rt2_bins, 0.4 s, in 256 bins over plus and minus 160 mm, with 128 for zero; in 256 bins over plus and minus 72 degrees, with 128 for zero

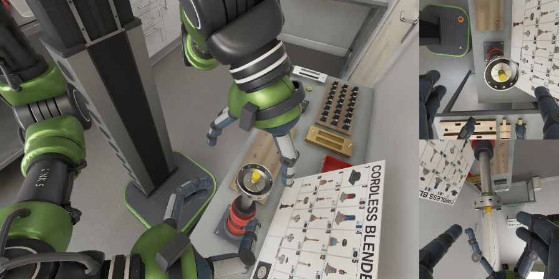R 473 -168 1130, 1 91 -42, -100 1 0, 72, tips 0 -45 146, 12 44 147, -12 44 147. L 452 -77 1148, 0 0 -100, 100 2 0, 124, tips 0 72 147, 12 -72 147, -12 -67 149. Base. Camera 521 -265 1434, -38 47 -79, 78 63 0

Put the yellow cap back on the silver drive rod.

0 128 128 128 128 128 128 109 128 128 128 128 128 128 128 128 128 128 128 128 128 128 128 33 128 118 127 128 139 128 128 138 127 128 128 128
